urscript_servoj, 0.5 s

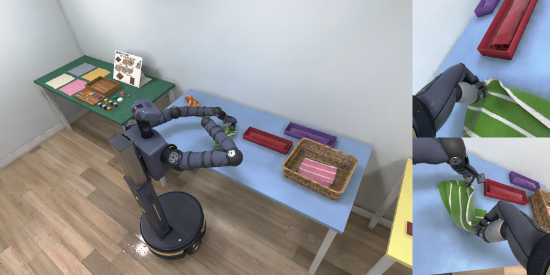R joints 116 61 -99 135 80 -82 92, 426 -182 167, -9 20 -98, 97 -22 -14, 0, tips 14 39 125, 16 53 126, 7 44 67, -10 42 60, -21 41 54. L joints 81 -4 -84 50 63 -56 31, 673 -122 22, -3 -3 -100, -88 48 1, 0, tips 16 -40 125, 18 -53 126, 7 -44 64, -10 -41 57, -22 -41 52. Torso joints 578. Base. Camera -433 -1072 1336, 48 55 -69, 68 -72 -10
servoj([2.0325, 1.0580, -1.7196, 2.3506, 1.4028, -1.4225, 1.6078]) # right
rq_move(255) # right
set_thumb([0.014, 0.039, 0.125]) # right
set_index([0.016, 0.053, 0.126]) # right
set_middle([0.007, 0.044, 0.067]) # right
set_ring([-0.010, 0.042, 0.060]) # right
set_little([-0.021, 0.041, 0.054]) # right
servoj([1.4111, -0.0617, -1.4732, 0.8808, 1.1047, -0.9700, 0.5341]) # left
rq_move(255) # left
set_thumb([0.016, -0.040, 0.125]) # left
set_index([0.018, -0.053, 0.126]) # left
set_middle([0.007, -0.044, 0.064]) # left
set_ring([-0.010, -0.041, 0.057]) # left
set_little([-0.022, -0.041, 0.052]) # left
set_torso([0.578])
set_base([0.000, 0.000, 0.0000])

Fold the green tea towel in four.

servoj([2.0320, 1.0579, -1.7199, 2.3507, 1.4019, -1.4221, 1.6082]) # right
set_thumb([0.016, 0.047, 0.123]) # right
set_index([0.017, 0.045, 0.124]) # right
set_middle([0.007, 0.044, 0.066]) # right
set_ring([-0.010, 0.042, 0.059]) # right
set_little([-0.021, 0.041, 0.053]) # right
servoj([1.4486, -0.0435, -1.4483, 0.9156, 1.1246, -1.0271, 0.5295]) # left
set_thumb([0.016, -0.054, 0.121]) # left
set_index([0.019, -0.040, 0.122]) # left
set_middle([0.007, -0.045, 0.063]) # left
set_ring([-0.010, -0.043, 0.056]) # left
set_little([-0.022, -0.042, 0.051]) # left
set_base([0.000, 0.000, 0.0001])
